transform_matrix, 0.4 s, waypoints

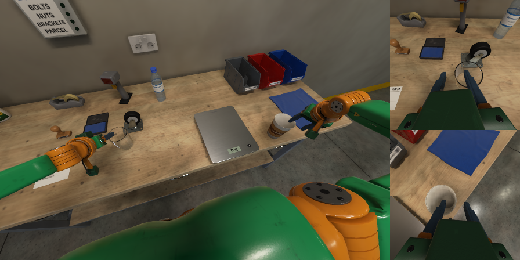R 315 -533 135, 32 -30 -90, -84 -53 -12, 44. L 500 255 113, 72 2 -69, 9 -99 7, 44. Camera 121 -22 574, 54 -16 -82, -29 -96 0
right matrix: 0.437 -0.842 0.317 0.315 -0.794 -0.526 -0.303 -0.533 0.422 -0.120 -0.899 0.135; gripper: 0.044
left matrix: 0.686 0.086 0.722 0.500 0.108 -0.994 0.016 0.255 0.719 0.067 -0.691 0.113; gripper: 0.044

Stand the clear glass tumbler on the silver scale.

right matrix: 0.439 -0.842 0.314 0.321 -0.796 -0.527 -0.299 -0.540 0.417 -0.119 -0.901 0.102
left matrix: 0.690 0.086 0.719 0.514 0.102 -0.995 0.022 0.255 0.717 0.058 -0.695 0.082
